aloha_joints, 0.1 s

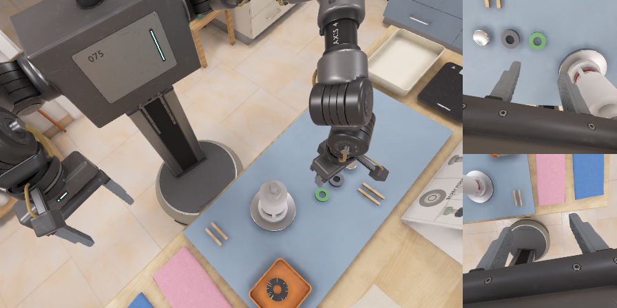R joints 144 30 -114 115 -69 30 -20, 486 -197 402, 25 7 -96, 26 -97 0, 80. L joints 113 20 -127 80 -65 26 -32, 612 245 179, 0 0 -100, 0 -100 0, 54. Torso joints 802. Base. Camera 736 -43 840, -44 17 -88, 57 81 -12
[1.969, 0.356, -2.218, 1.394, -1.138, 0.454, -0.555, 0.49, 2.515, 0.524, -1.987, 2.005, -1.199, 0.518, -0.354, 0.73, 0.802, 0.000, 0.000, 0.000]

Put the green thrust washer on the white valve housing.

[1.882, 0.367, -2.205, 1.370, -1.111, 0.383, -0.571, 0.49, 2.518, 0.524, -1.987, 2.002, -1.201, 0.523, -0.356, 0.73, 0.801, 0.000, 0.000, 0.000]
